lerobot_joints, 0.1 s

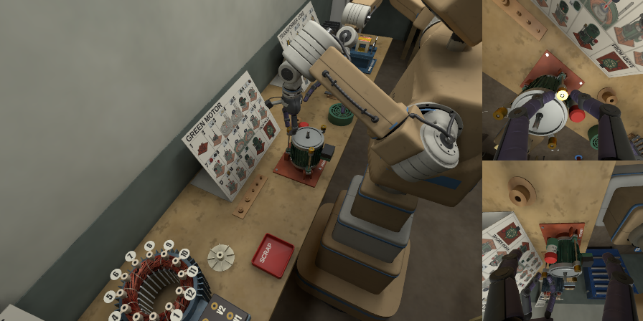R joints 108 45 -112 131 -42 2 1, 312 -117 181, 5 54 -84, -100 9 0, 126, tips 0 -75 146, 0 74 147. L joints 121 -7 -125 90 -50 30 -39, 383 48 173, 0 0 -100, 67 -74 0, 24, tips 0 21 146, 0 -20 147. Torso joints 542. Base. Camera 124 745 862, 38 -54 -76, -87 -48 -9
{"right_j1.pos": 107.7, "right_j2.pos": 45.1, "right_j3.pos": -112.1, "right_j4.pos": 131.2, "right_j5.pos": -41.8, "right_j6.pos": 2.4, "right_j7.pos": 0.8, "right_grip.pos": 100, "right_thumb_x.pos": 0.0, "right_thumb_y.pos": -74.8, "right_thumb_z.pos": 145.8, "right_index_x.pos": 0.0, "right_index_y.pos": 74.1, "right_index_z.pos": 146.7, "left_j1.pos": 121.1, "left_j2.pos": -7.5, "left_j3.pos": -125.4, "left_j4.pos": 89.5, "left_j5.pos": -50.2, "left_j6.pos": 30.1, "left_j7.pos": -39.3, "left_grip.pos": 19, "left_thumb_x.pos": 0.0, "left_thumb_y.pos": 20.8, "left_thumb_z.pos": 146.1, "left_index_x.pos": 0.0, "left_index_y.pos": -20.1, "left_index_z.pos": 146.7, "t1.pos": 541.8, "forward.pos": 0.0, "left.pos": 0.0, "turn_left.pos": 0.0}

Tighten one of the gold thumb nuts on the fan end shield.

{"right_j1.pos": 107.6, "right_j2.pos": 45.1, "right_j3.pos": -112.2, "right_j4.pos": 131.2, "right_j5.pos": -41.8, "right_j6.pos": 2.4, "right_j7.pos": 0.8, "right_grip.pos": 100, "right_thumb_x.pos": 0.0, "right_thumb_y.pos": -74.7, "right_thumb_z.pos": 145.8, "right_index_x.pos": 0.0, "right_index_y.pos": 73.6, "right_index_z.pos": 146.8, "left_j1.pos": 121.6, "left_j2.pos": -7.3, "left_j3.pos": -125.1, "left_j4.pos": 89.6, "left_j5.pos": -50.4, "left_j6.pos": 30.6, "left_j7.pos": -39.4, "left_grip.pos": 14, "left_thumb_x.pos": 0.0, "left_thumb_y.pos": 17.3, "left_thumb_z.pos": 145.1, "left_index_x.pos": 0.0, "left_index_y.pos": -14.6, "left_index_z.pos": 145.2, "t1.pos": 541.8, "forward.pos": 0.0, "left.pos": 0.0, "turn_left.pos": 0.0}
